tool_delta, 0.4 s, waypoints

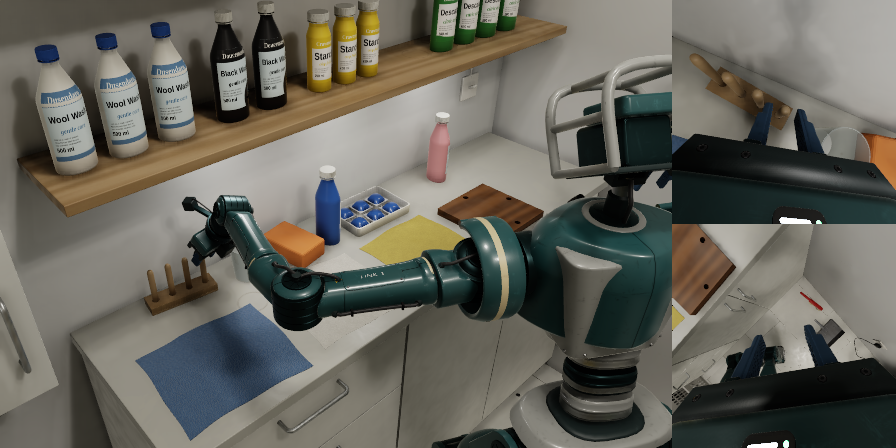R 737 700 1219, -7 94 34, 98 1 20, 55. L -301 818 1091, -45 82 36, 61 -2 79, 31. Base. Camera 916, 0 56 83, 100 0 0

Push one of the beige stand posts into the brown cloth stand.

R500499500500500499500 L501500524500500500500 B499500500
